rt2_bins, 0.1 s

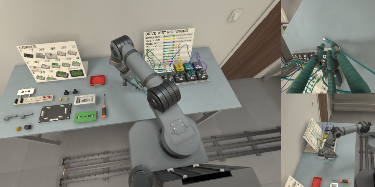R 505 88 60, -24 -51 -82, -40 83 -39, 27. Base. Head -8 62. Camera 3 161 908, 47 -7 -88, -14 -99 0

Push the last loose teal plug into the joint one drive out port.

0 124 123 125 135 135 128 206 128 128 128 128 128
